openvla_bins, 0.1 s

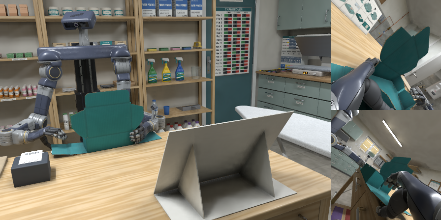R -510 157 1298, 79 58 20, 61 -78 -14, 61, tips 15 9 124, 21 84 125, 4 85 125, -12 85 122, -28 87 109. L -199 101 1365, -96 9 -27, -28 -24 93, 96, tips 15 36 106, 21 -130 107, 4 -130 108, -12 -130 104, -30 -124 84. Base. Camera 1347, -3 -97 -25

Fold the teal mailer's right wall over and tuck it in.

132 116 126 128 125 128 160 128 128 128 128 128 128 128 128 128 128 128 128 128 128 128 128 128 128 128 128 128 255 128 128 128 128 128 128 128 128 128 128 128 128 128 127 127 128 128 128
